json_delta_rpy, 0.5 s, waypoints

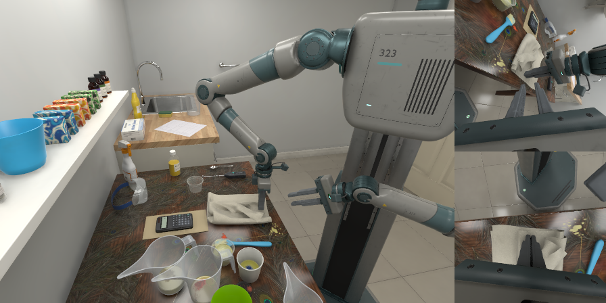R 118 -364 819, 0 0 -100, 86 52 0, 2. L 110 -234 912, 0 -85 -53, -17 -52 83, 24. Camera 862 -38 1508, -73 -50 -46, -56 83 0

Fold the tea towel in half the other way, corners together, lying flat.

{"right": {"position": {"x": -5.3, "y": -3.0, "z": 0.3}, "grip": 0.03}, "left": {"position": {"x": 0.0, "y": 0.1, "z": -0.1}}}
